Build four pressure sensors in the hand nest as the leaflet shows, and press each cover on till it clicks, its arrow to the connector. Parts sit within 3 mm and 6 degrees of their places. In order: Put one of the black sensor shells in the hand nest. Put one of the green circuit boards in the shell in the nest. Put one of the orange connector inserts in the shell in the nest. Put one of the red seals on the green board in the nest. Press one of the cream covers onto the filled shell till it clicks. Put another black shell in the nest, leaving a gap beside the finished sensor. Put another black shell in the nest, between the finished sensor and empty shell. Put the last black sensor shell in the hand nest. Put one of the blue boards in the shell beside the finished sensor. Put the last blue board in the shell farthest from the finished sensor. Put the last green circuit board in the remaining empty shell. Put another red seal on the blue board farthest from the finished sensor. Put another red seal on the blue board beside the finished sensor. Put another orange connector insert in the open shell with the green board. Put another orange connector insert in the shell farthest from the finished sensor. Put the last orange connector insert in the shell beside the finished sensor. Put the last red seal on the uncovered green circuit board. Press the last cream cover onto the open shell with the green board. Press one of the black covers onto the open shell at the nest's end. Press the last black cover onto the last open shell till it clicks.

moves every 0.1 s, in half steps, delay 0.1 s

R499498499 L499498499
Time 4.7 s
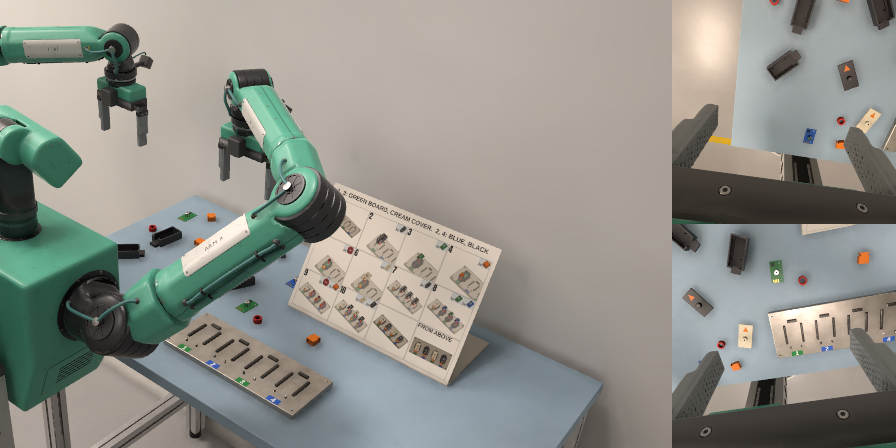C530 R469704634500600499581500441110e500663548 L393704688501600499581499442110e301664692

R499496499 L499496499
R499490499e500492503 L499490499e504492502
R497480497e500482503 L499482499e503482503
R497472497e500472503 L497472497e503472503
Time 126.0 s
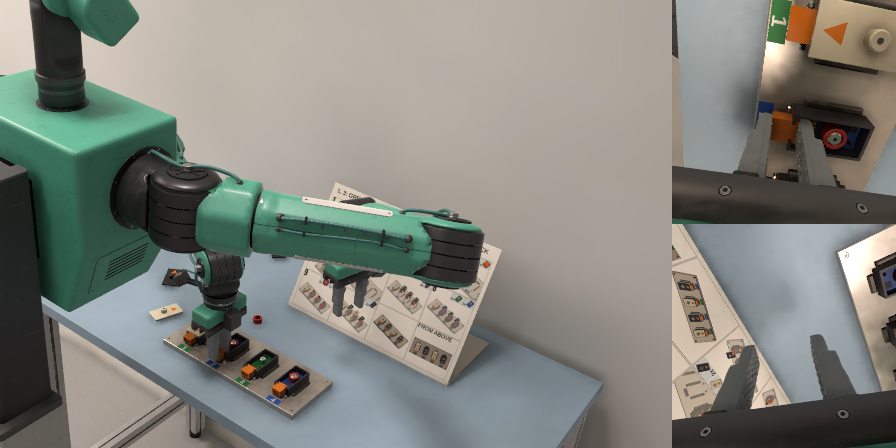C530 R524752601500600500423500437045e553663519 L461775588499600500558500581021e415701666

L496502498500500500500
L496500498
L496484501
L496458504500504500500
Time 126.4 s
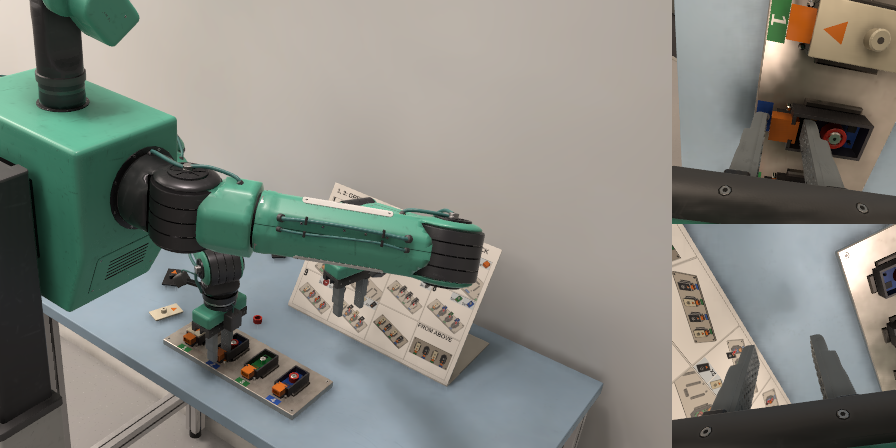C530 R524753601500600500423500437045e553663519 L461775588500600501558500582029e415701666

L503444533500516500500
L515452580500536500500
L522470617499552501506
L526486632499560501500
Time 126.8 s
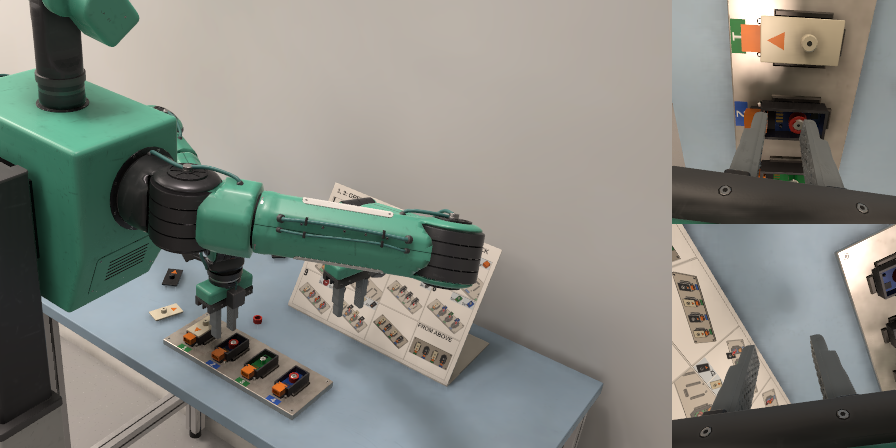C530 R524752601500600500423500437045e553663519 L463766599500600501572499570030e413693672

L526496635500562500500
L526498635500564500500
L525498634500564500500
L525498634500562500500
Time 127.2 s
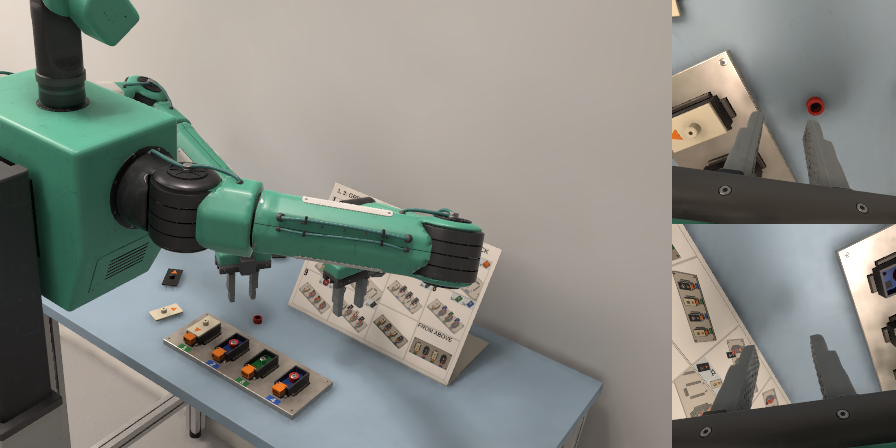C530 R524752601500600500423500437045e553663519 L469765628500600500595500531035e403681684

L525498634500562500500
L526498635500564500500
R484500507500504500497 L525498636500564500500
R463506519500506500500 L526498635500564500500
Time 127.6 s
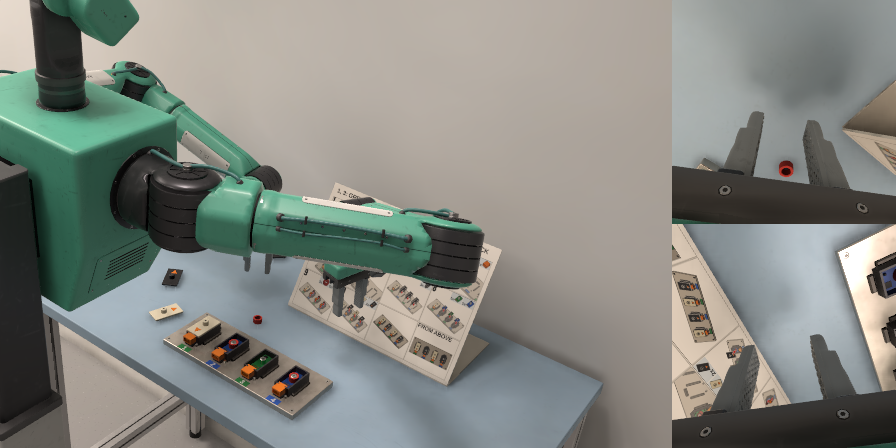C530 R524752601500600500422500437043e553663519 L475765657500600500599500485035e396675689

R435510534500510500500 L526498632501562499500
R412516547500514500500 L525498631501562499500
R395518558500516500500e493526609 L522500625500558500500
R388520562500518500500e484530620 L518508607501550501500
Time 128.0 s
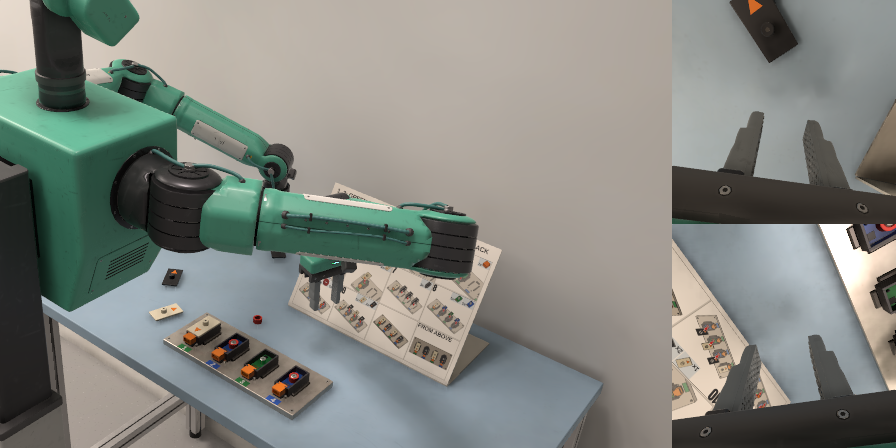C530 R510756609500600500417500444042e553666530 L481765685500600500582500443035e394674690

R389522561500518500500e476536617 L514516575503538500500
R392526558501518501500e466542612 L509526544501524499500
R405534551501516501500e462544599 L502524520501512499500
R423542540500512500500 L500512506
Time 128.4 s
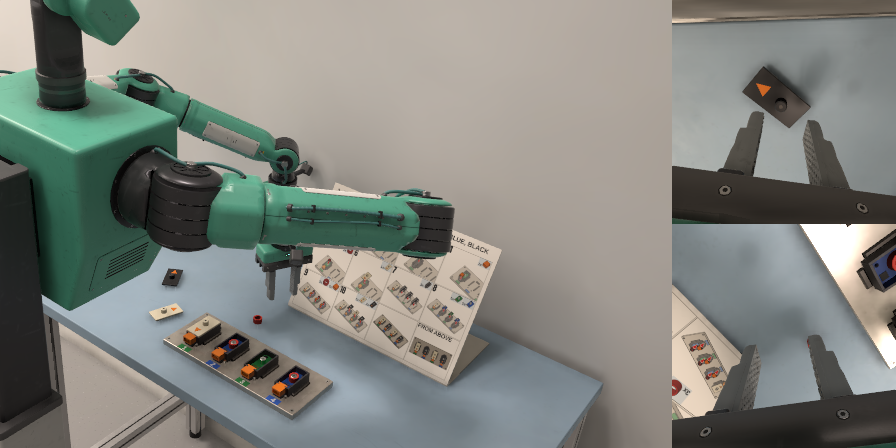C530 R487761622500600500411500455042e548673555 L484770700500600499567500425035e398678687

R450546526500508500500
R476544512
R493532501
R499514499
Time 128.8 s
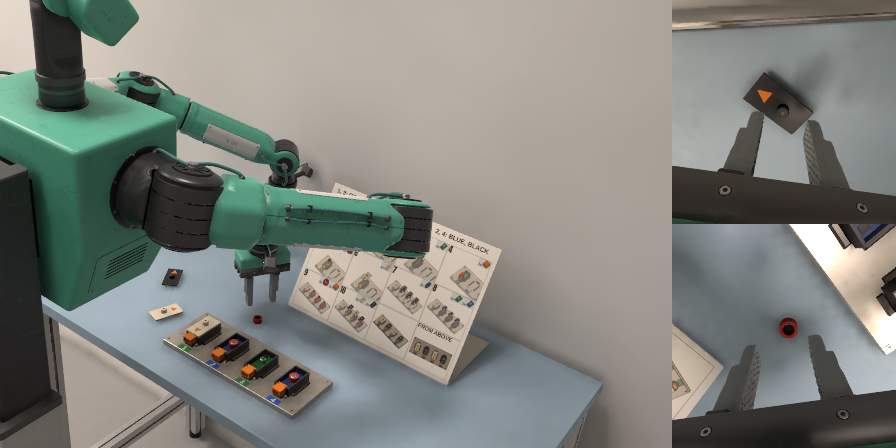C530 R478771627500600499408500460042e541682567 L485770701500600500566500425035e399679687

L497498497
hold
hold
R494518497
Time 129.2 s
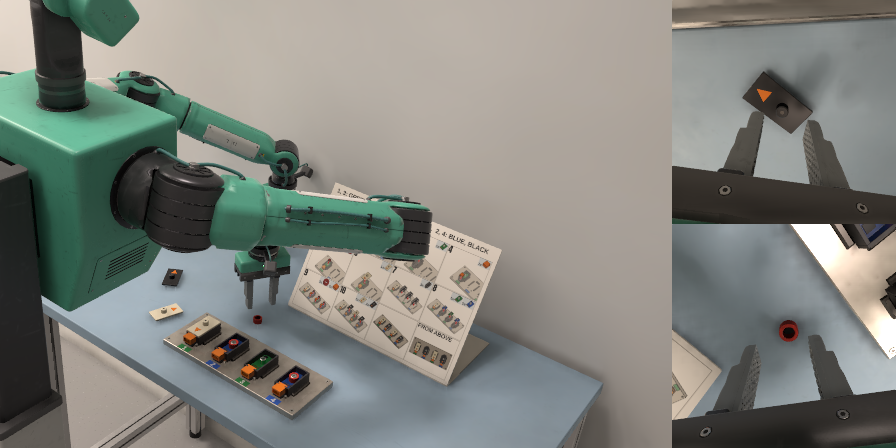C530 R478772627500600500409500460042e541683567 L484770700500600500566500425035e399679687

R490538496
R492544497
R496534498
R499524499
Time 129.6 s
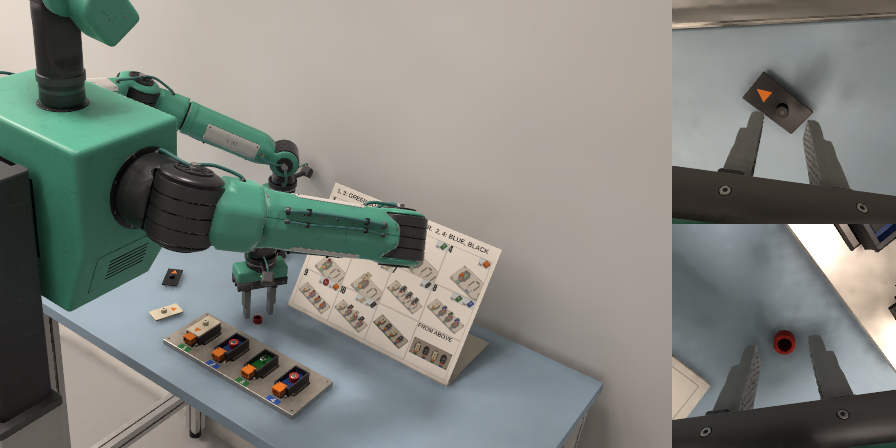C530 R477779627500600499409500460042e540687568 L484770700500600500566500425035e399679687

R499516499501500499476
hold
hold
hold
